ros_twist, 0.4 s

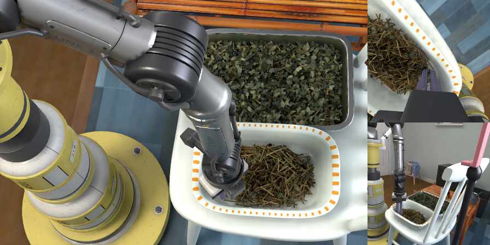R 379 -36 480, 0 0 -100, -70 -72 0, 6. Camera 425 -281 1494, -13 35 -93, 99 14 -9

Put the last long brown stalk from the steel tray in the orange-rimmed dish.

twist: {linear: {x: 0.006, y: 0.002, z: 0.080}, angular: {x: 0.00, y: 0.00, z: 0.00}}
gripper: {position: 0.047}
